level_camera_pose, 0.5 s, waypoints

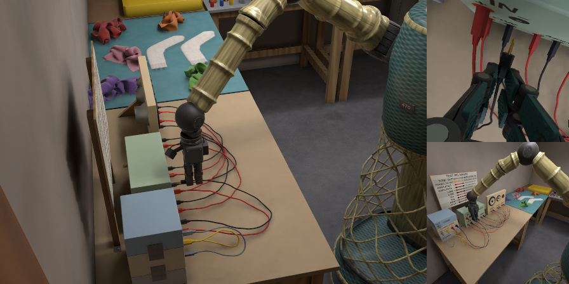R -96 1065 1265, -1 100 1, -21 -1 98, 13. Base. Camera 1193, -2 59 81, 100 3 0
R476766566499600501479499598013 B500500500

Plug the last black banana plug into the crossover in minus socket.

R471767565499600501476499597006
